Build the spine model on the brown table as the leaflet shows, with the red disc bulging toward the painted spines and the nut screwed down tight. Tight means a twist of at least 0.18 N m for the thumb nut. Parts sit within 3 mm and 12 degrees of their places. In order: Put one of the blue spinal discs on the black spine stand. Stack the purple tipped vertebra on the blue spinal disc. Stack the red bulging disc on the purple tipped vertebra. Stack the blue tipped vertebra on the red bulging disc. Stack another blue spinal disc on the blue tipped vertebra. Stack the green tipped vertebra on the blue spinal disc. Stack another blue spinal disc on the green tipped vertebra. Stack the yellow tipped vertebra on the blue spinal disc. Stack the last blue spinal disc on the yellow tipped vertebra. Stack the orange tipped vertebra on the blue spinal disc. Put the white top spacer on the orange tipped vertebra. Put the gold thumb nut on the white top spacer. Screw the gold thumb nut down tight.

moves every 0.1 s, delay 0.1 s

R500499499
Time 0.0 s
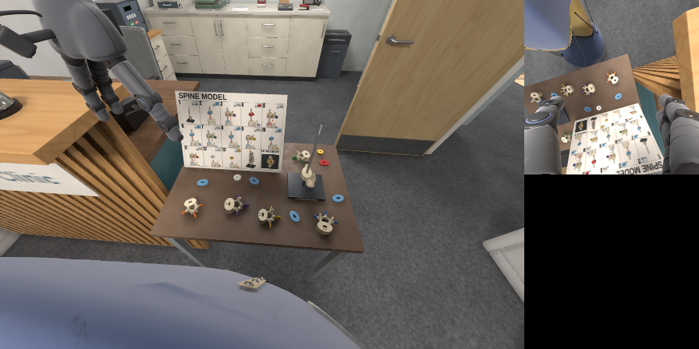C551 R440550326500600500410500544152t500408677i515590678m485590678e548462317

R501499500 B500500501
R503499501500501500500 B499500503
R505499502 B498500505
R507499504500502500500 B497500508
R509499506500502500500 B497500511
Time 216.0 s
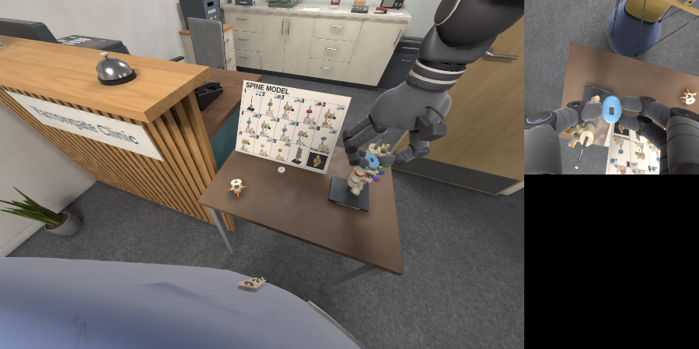C551 R565572321499600500402499519025t500475658i515522659m485522660e646455252

R510475515500506499500
R511478517500506499500
R513486520500506499500
R516495523500506499500
R517503524500505499500e500504509
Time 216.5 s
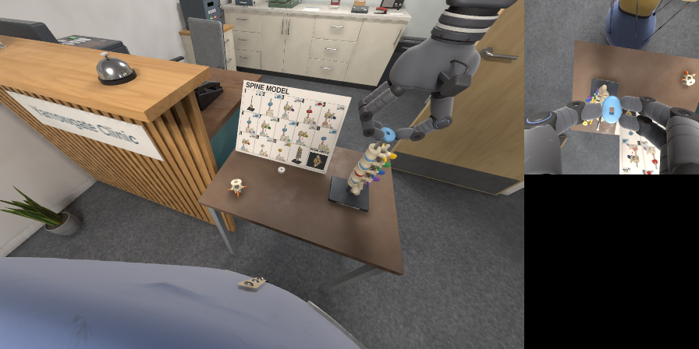C551 R574563332500600499405500531025t500475658i515522659m485522660e646454251

R517507523500504498500e499504510
R513508519500503498500e499504511
R510509515500502499500
R507507510
R504504506501501499500
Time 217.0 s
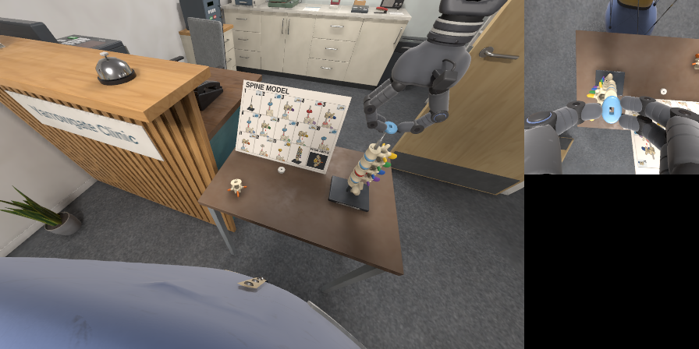C551 R580568340501600498406501535025t500475658i515522659m485522660e645456256

R501501504
R499500502
hold
hold
R499499499
hold
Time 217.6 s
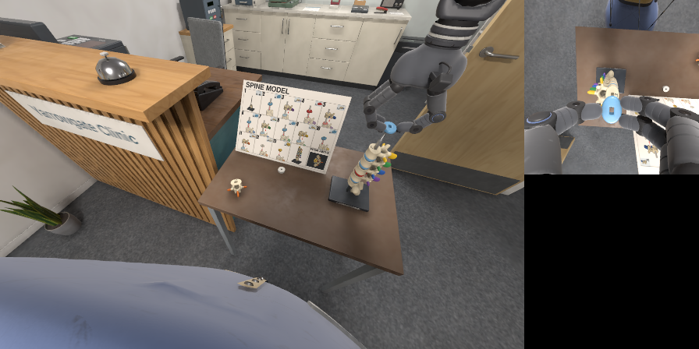C551 R581568342501600499407502536025t500475658i515522659m485522660e645457257

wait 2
R499500500
R499501500500500499500
R498501500
R498501500
R498501499
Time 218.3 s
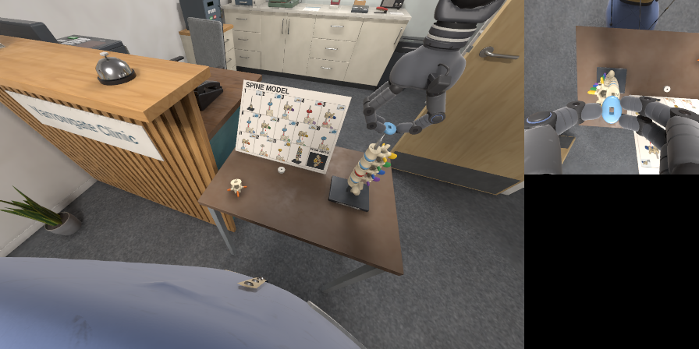C551 R581569342502600499407502536025t500475658i515522659m485522660e645457258

R499501499
hold
R498501500
R498501500
R499502499
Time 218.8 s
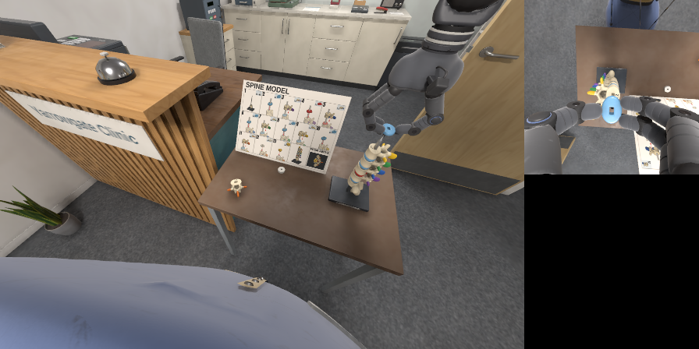C551 R581570342502600499407502536025t500475658i515522659m485522660e645457258

R499502499
R498503499
R498504499
R498504499
R499504500
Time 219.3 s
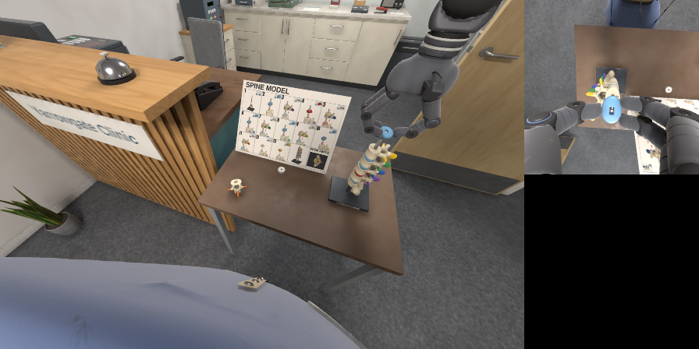C551 R581573342502600499407502536025t500475658i515522659m485522660e646459259

R499504500
R499504500
R498504500e500501502
R498504499
R499503499
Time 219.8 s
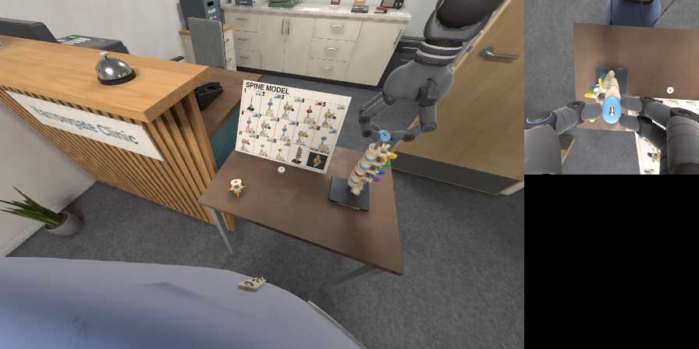C551 R581576342502600499407502536025t500475658i515522659m485522660e646459260

R499503499
R499503500
R498504500
R498504500
R499503499
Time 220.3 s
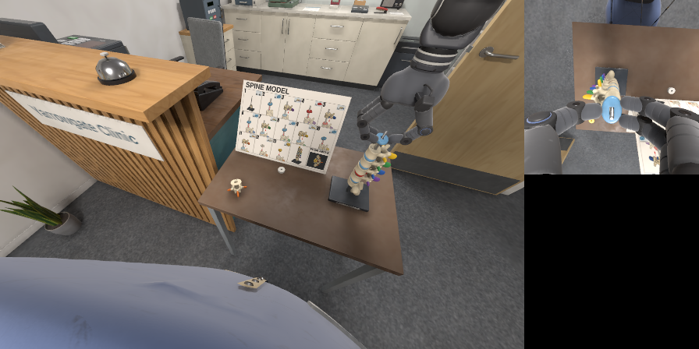C551 R581578342502600499407502536025t500475658i515522659m485522660e647461262

R500503499
R499504500
R499504500
R499505500
R499505500
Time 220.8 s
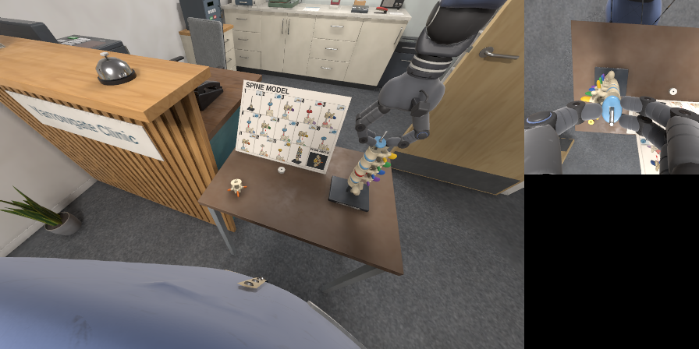C551 R581581342502600499407502536025t500475658i515522659m485522659e647462263

R499505500
R498505500
R498504500
R499502499
R499500499
